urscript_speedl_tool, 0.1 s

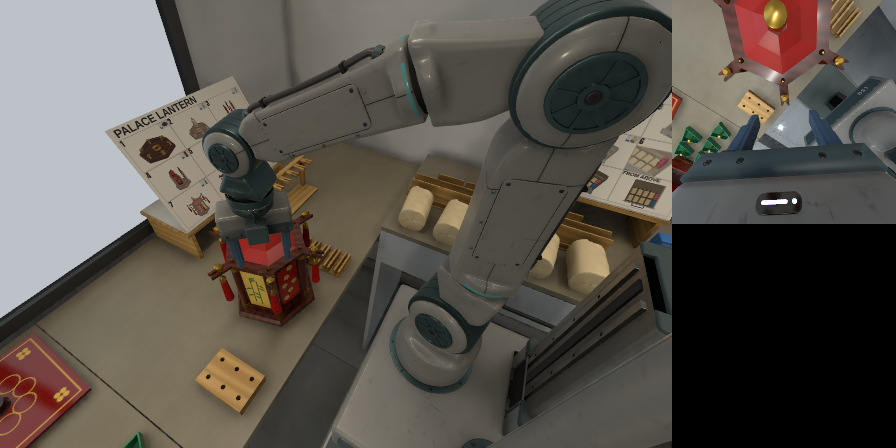R -124 430 360, -1 100 0, 97 1 26, 71. Base. Camera 1525, 1 70 72, 100 -1 0

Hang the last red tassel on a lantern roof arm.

speedl(in_tool([-0.037, -0.005, -0.198, 0.00, 0.00, 0.00]), a=5)
rq_move(45)
set_base([0.000, 0.000, 0.00])
